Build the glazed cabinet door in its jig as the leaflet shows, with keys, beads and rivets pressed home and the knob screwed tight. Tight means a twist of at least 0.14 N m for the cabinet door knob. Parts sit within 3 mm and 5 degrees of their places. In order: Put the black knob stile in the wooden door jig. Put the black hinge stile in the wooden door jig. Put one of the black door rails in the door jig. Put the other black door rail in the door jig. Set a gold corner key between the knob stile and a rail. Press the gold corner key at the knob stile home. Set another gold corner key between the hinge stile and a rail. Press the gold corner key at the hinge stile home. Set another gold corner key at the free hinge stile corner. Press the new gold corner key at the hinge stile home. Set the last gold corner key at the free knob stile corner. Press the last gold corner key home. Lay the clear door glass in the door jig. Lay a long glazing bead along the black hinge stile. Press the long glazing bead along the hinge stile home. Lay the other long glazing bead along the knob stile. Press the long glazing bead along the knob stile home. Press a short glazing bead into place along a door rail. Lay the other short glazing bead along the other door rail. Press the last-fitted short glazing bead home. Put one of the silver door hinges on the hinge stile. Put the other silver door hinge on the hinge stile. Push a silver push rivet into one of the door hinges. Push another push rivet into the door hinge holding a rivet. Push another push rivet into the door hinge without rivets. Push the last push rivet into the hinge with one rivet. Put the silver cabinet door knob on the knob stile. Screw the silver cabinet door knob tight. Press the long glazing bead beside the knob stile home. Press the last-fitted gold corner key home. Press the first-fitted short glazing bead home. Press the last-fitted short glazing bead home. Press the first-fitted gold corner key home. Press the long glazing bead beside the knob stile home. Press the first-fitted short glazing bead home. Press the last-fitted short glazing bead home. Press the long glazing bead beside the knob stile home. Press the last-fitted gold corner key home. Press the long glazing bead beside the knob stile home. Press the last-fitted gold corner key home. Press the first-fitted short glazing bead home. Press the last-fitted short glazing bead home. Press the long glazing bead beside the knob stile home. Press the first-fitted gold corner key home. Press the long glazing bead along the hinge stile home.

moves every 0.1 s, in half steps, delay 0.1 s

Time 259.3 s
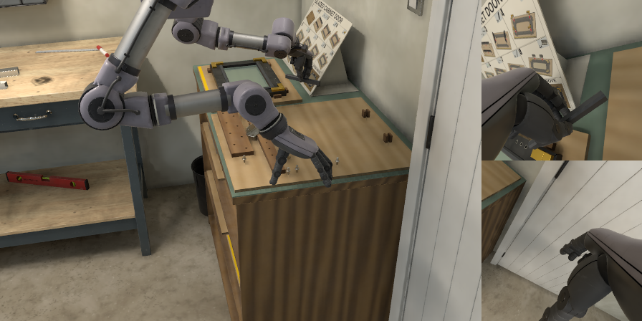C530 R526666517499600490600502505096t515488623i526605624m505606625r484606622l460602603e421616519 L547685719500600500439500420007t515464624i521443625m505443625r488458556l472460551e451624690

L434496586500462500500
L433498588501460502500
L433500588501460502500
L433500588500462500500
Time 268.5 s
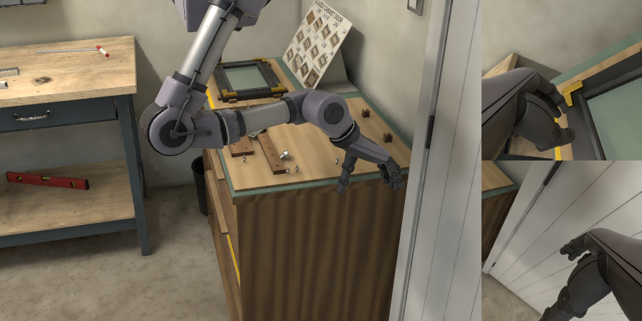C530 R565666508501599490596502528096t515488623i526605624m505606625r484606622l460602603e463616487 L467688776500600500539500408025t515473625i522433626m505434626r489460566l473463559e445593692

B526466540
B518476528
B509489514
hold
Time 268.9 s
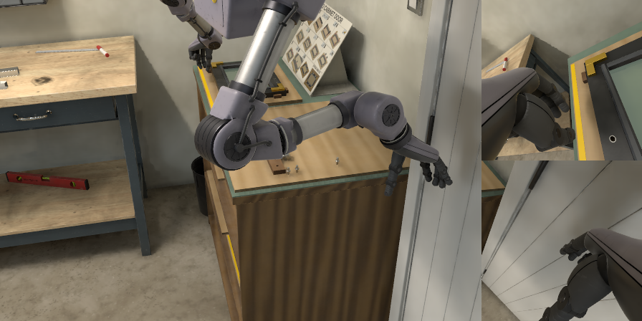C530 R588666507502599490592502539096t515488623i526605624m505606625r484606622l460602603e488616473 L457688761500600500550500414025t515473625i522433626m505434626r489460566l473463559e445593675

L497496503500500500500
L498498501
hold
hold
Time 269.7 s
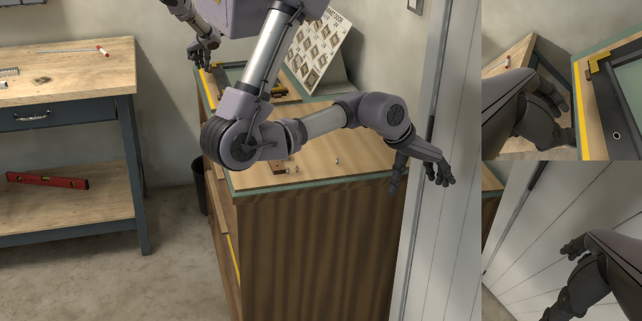C530 R588666507502600490592502540096t515488623i526605624m505606625r484606622l460602603e490616473 L457687759500600500552500414024t515473625i522434626m505434626r489460566l473463559e444591675

L538484404500488500500t500499500i500501500
L541484393498486501500t500501500
L542484391498486499500
L544486392498486499500
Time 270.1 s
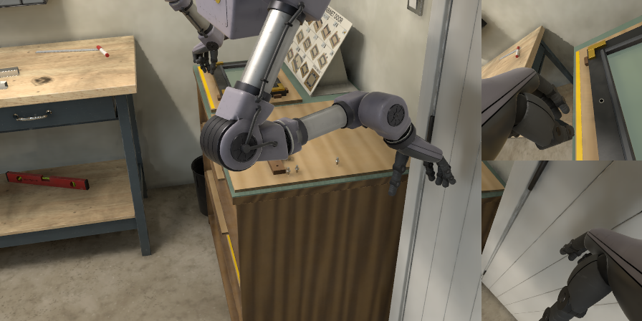C530 R588666507502600490592502540096t515488623i526605624m505606625r484606622l460602603e490616472 L464684741500600501559501419018t515469624i522436625m505436626r489460566l473463559e438578678

L543488393498486501500
L543492393498484501500
L543494393498484501500
L544496392498486499500
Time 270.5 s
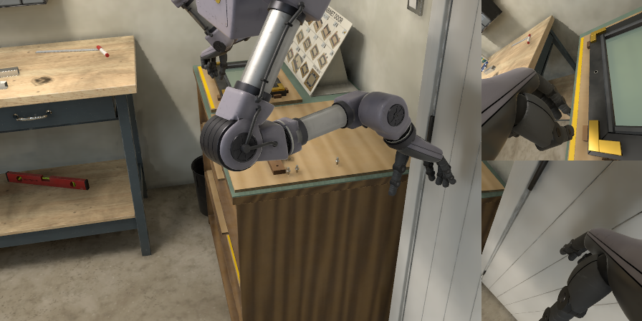C530 R588666507502600490592502540096t515488623i526605624m505606625r484606622l460602603e490616473 L473681719500600501567501426018t515469624i522437625m505436626r489460566l473463559e436575677

L546498390498486499500
L544502390498486501500
L544504392498486501500
L544508392500486500500
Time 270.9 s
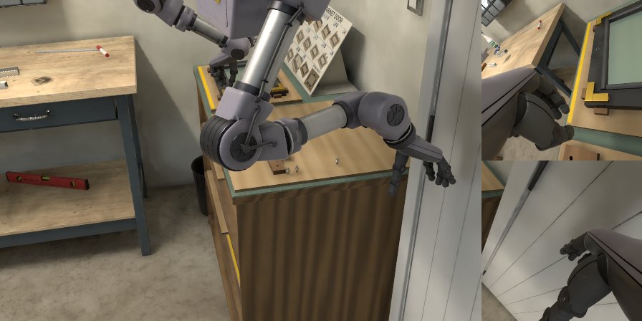C530 R588666507502599490592502540096t515488623i526605624m505606625r484606622l460602603e490616473 L481681697500600500574500433018t515469624i522437625m505436626r489460566l473463559e430596657

L544510392500486500500
L544512392500484500500
L544514392500484500500
L544516392500486500500
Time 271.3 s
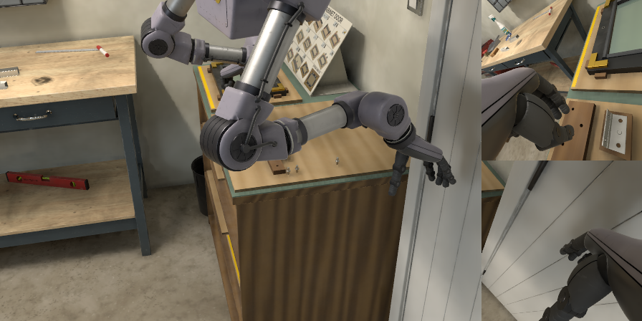C530 R588666507503599490592502540096t515488623i526605624m505606625r484606622l460602603e490616473 L490682675500600500581500441018t515469624i522437625m505436626r489460566l473463559e438618626

L543518394498486501500
L537520409498488501500
L531524425500490500500
L517526456
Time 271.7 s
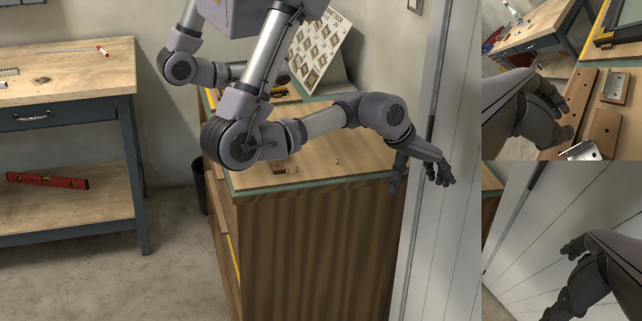C530 R588666507503599490592502540096t515488623i526605624m505606625r484606622l460602603e490616473 L499685654500600500586500449018t515469624i522437625m505436626r489460566l473463559e453626597

L507526481
L501518496
hold
hold
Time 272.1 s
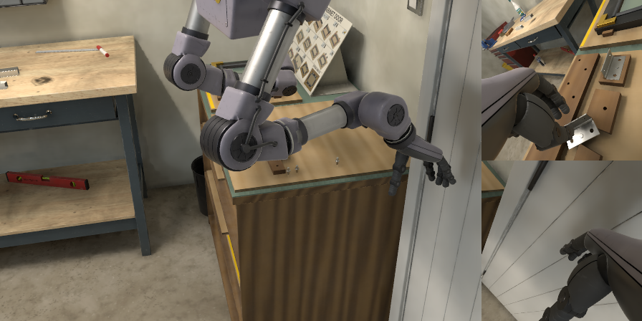C530 R588666507502600490592502540096t515488623i526605624m505606625r484606622l460602603e490616473 L501690648500600500587501451018t515469624i522437625m505436626r489460566l473463559e458626590

hold
L501500502
hold
L501500502
L499500502
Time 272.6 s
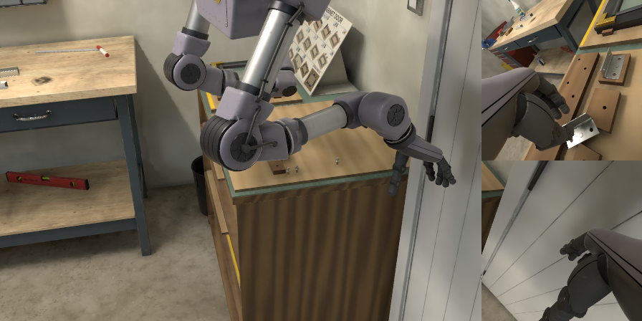C530 R588666507502600490592502540096t515488623i526605624m505606625r484606622l460602603e490616473 L501691648500600500587500451018t515469624i522437625m505436626r489460566l473463559e458626590

L499500502500498500500
hold
hold
L498516501500508500500
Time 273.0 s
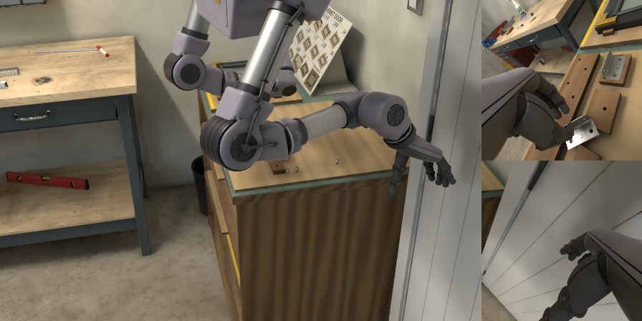C530 R588666507502600490592502540096t515488623i526605624m505606625r484606622l460602603e490616473 L501691649500600500587500452018t515469624i522437625m505436626r489460566l473463559e458626591

L497530503498514501500i500502500m500502500
L496534501498512501500t500497501i500505500m500506500
L498526501
L500514500t500496500i499505500m500506500
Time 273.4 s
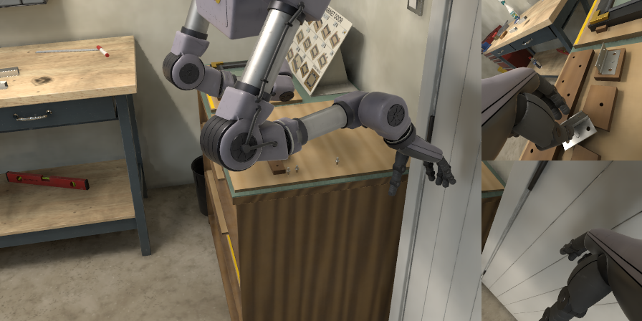C530 R588666507502600490592502540096t515488623i526605624m505606625r484606622l460602603e490616473 L500695649499600499584500446015t515469624i522439625m505439626r489460566l473463559e457626591

Lt500494500i500505500m500506500
Lt500494500i499505500m500506500
Lt500495500i499506500m500505500
Lt500494500
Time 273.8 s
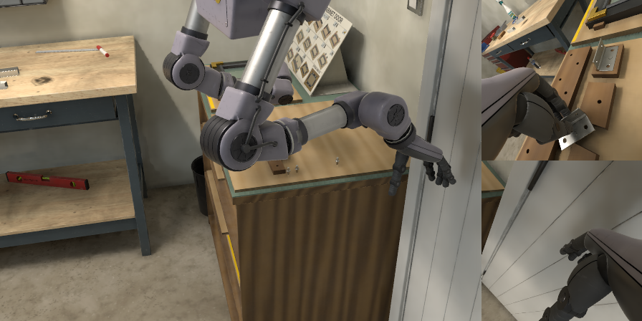C530 R588666507502600490592502540096t515488623i526605624m505606625r484606622l460602603e490616473 L500697649500600499584500445002t515463625i521445626m505446626r489460566l473463559e457626592

Lt500495498i500503499m500503498
Lt501487495i500505497m500506496r500500497l500499498
Lt502481491i499509495m500509494l500500497
Lt502480492m500509495r500500497
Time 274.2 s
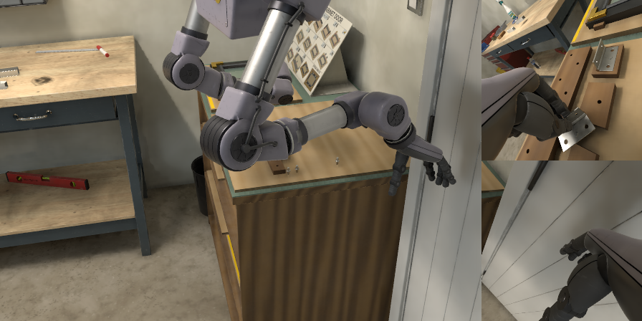C530 R588666507502600490592502540096t515488623i526605624m505606625r484606622l460602603e490616473 L500697649500600499584500445000t515461625i521447626m505448625r489460565l473462558e457626592

Li499511495m500510495r500500497l500500498
L502496499i499511496l500500498
L502474499r500500497l500500498
L503450503501502498500m500509495r500500497l500499498
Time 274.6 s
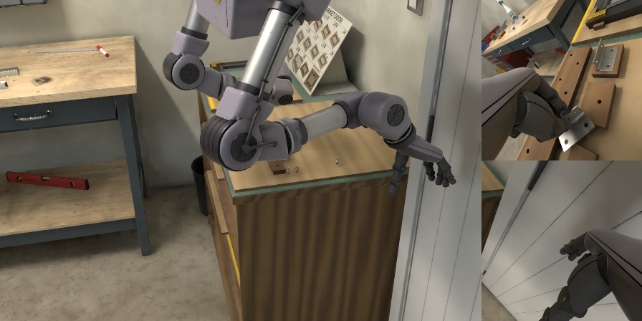C530 R588666507502600490592502540096t515488623i526605624m505606625r484606622l460602603e490616473 L500697649500600499584500445000t515459624i521447625m505449625r489460561l473462555e457626592

L513440523504506493500
L528440546508510485500r500499497l500499498
L536452563512514482500
L537466564511514480500
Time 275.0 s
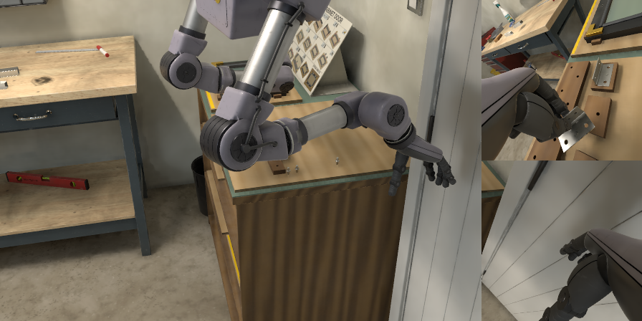C530 R588666507502600490592502540096t515488623i526605624m505606625r484606622l460602603e490616472 L502687652503600501582498443000t515460624i521447625m505449625r489460558l473461553e455625593

L531480552508512485500r500499499l500499499
L522488535506508490500
L511494516
L502498506501500498500
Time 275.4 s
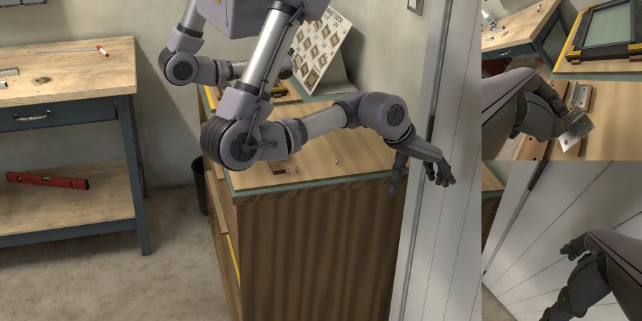C530 R588666507502600491592502540096t515488623i526605624m505606625r484606622l460602603e490616472 L510681664516598507576493435000t515460624i521447625m505449625r488458556l472460551e452626602

hold
hold
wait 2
L499500498
hold
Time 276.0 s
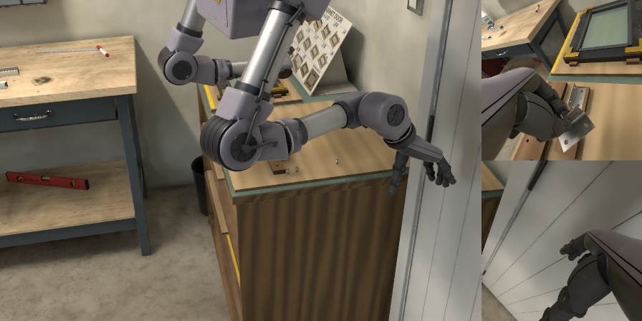C530 R588666507502600490592502540096t515488623i526605624m505606625r484606622l460602603e490616473 L510681665517598508576492435000t515460624i521447625m505449625r488458556l472460551e452626602

hold
hold
B500501500
B501509500
B503522499
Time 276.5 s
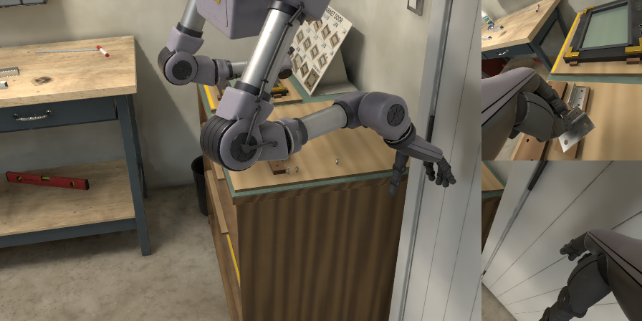C530 R588666507502600490592502540096t515488623i526605624m505606625r484606622l460602603e490616473 L510681665517598508576492435000t515460624i521447625m505449625r488458556l472460551e452626602

B506537498
B508549498
B509558498
B509561498
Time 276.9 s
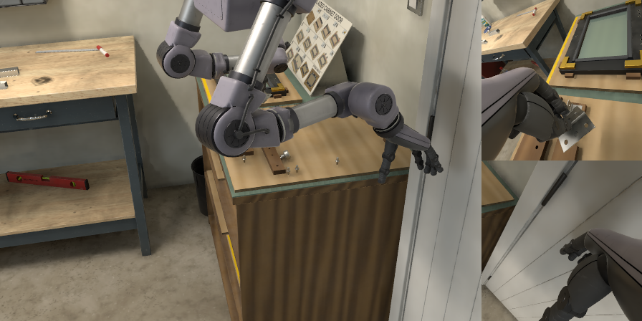C530 R586666519502600490592502540096t515488623i526605624m505606625r484606622l460602603e487616486 L508681677517598508576492435000t515460624i521447625m505449625r488458556l472460551e449626615

B509560498
B509554499
B507543499
L501500496 B505529499
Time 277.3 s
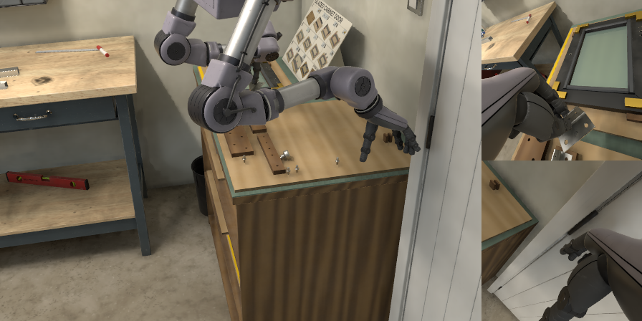C530 R580666544502600491592502539096t515488623i526605624m505606625r484606622l460602603e481616510 L503680702517598508575492435000t515460624i521447625m505449625r488458556l472460551e445626640

B502513499
hold
hold
hold
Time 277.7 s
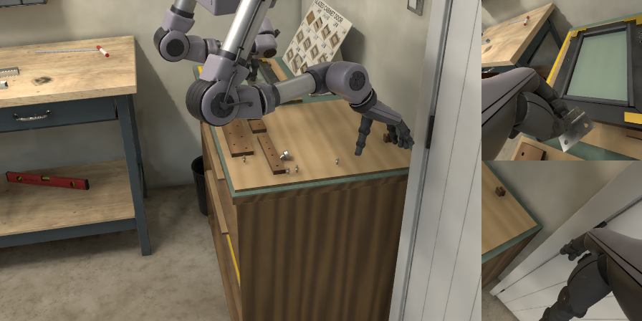C530 R579666551502599490592502539096t515488623i526605624m505606625r484606622l460602603e479616518 L502681709517598508575492435000t515460624i521447625m505449625r488458556l472460551e443626648

hold
hold
hold
L504498515501514502500
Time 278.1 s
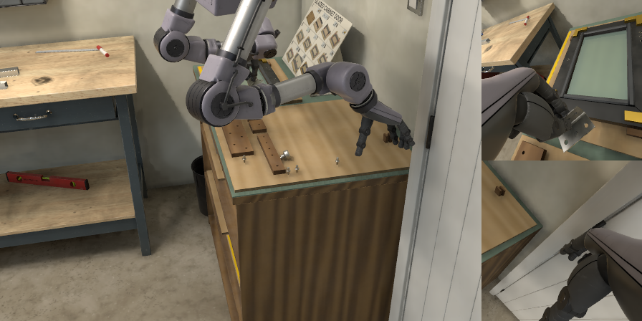C530 R579666551502600490592502539096t515488623i526605624m505606625r484606622l460602603e480616517 L502681709517598508575492435000t515460624i521447625m505449625r488458556l472460551e443626647

L509494531501528502500
L510492543499536502500
L511494545499538502500
L513494546501538504500
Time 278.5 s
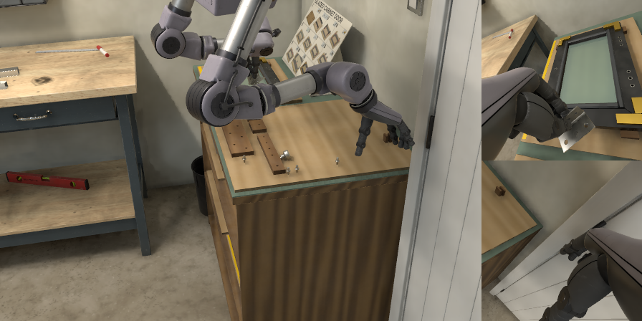C530 R578666551502600491592502539096t515488623i526605624m505606625r484606622l460602603e480616517 L504680715516599504562493421000t515460624i521447625m505449625r488458556l472460551e440625653

L513494546501538504500
L513494544501540504500
L513494544501540502500t503481492i499511495m500508496r500499500l500499499
L513494544501540502500
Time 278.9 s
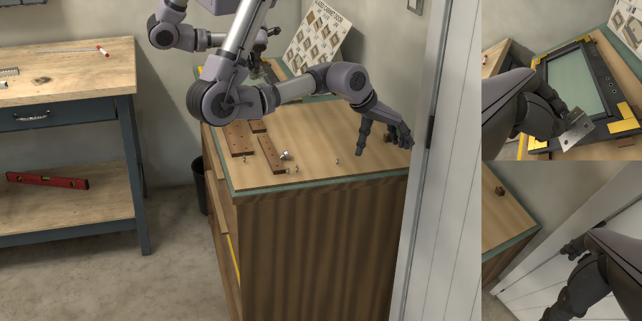C530 R579666551502600491592502539096t515488623i526605624m505606625r484606622l460602603e480616517 L507679725514599500537495407000t515460624i521447625m505449625r488458556l472460551e435622666

L513494546501538502500
L513496544501538504500
L513496544501540504500
L513496546502540501500
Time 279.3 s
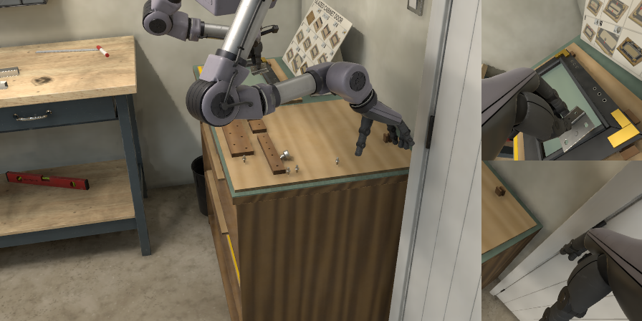C530 R578666551502600491592502539096t515488623i526605624m505606625r484606622l460602603e480616517 L509678734511599497511496401000t515460624i521447625m505449625r488457556l472459550e430615681

L511498545502538501500
L513498544502538501500
L515498544502540501500
L513500544503540503500
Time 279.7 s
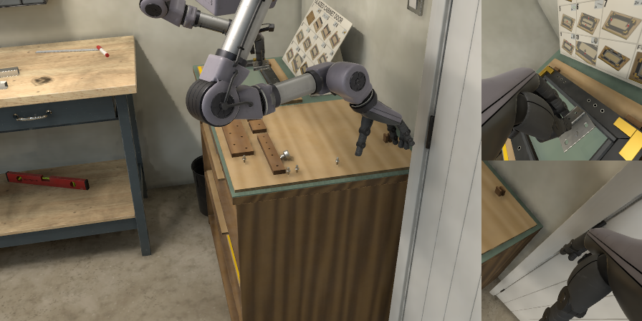C530 R579666551502600491592502539096t515488623i526605624m505606625r484606622l460602603e480616517 L512678743509600496483497402000t515460624i521447625m505449625r488457556l472459550e427606697

L513502544503538503500
L513502544502538501500
L513502544502538501500
L513502544504538501500
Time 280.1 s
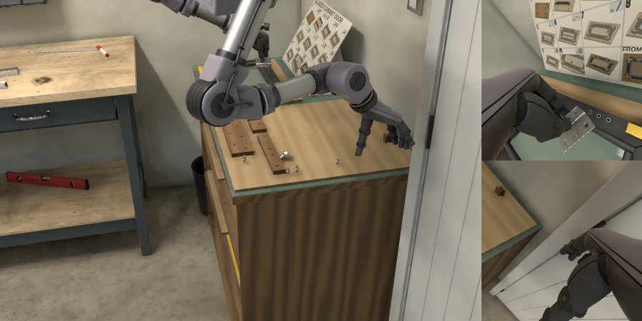C530 R579666551502600490592502539096t515488623i526605624m505606625r484606622l460602603e480616517 L514678752505600496456498410000t515460624i521447625m505449625r488457556l472459550e429597709

L512504542504538499500
L512506542502538499500
L513506544502540501500
L515506546504540501500
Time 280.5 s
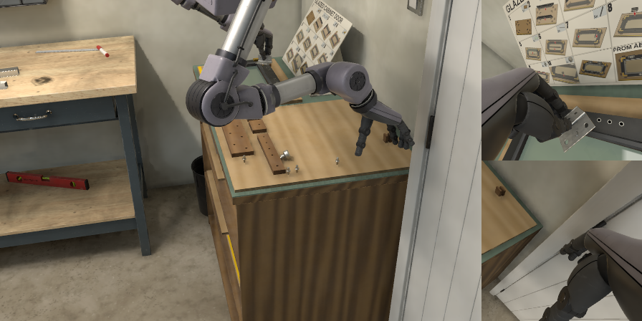C530 R578666551502600490592502539096t515488623i526605624m505606625r484606622l460602603e480616517 L517679761504600496433500426000t515460624i521447625m505449625r488457556l472459550e432592716

L513506546504540501500
L511510545504538501500
L513510544504538501500
L512510542504538499500
